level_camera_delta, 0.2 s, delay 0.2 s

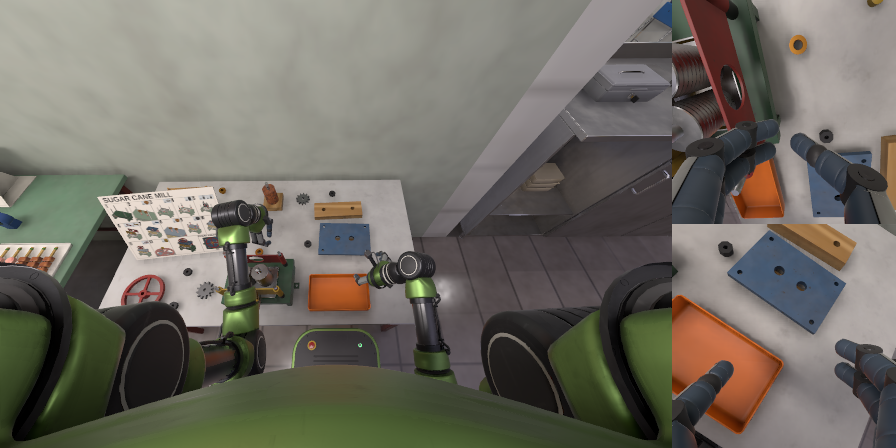R 116 774 273, -17 85 50, 78 -19 60, 92, tips 0 -55 146, 12 54 147, -12 54 147. L -248 742 372, 4 100 -9, 26 8 96, 11, tips 0 15 145, 12 -13 146, -12 -14 146. Base. Head 0 60. Camera 954, 0 87 50, 100 0 0

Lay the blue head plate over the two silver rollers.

R507518507516448468501t500500500i500500500m500500500 L583563563506528501499t500500500i500500500m500500500 B500500500 E500500
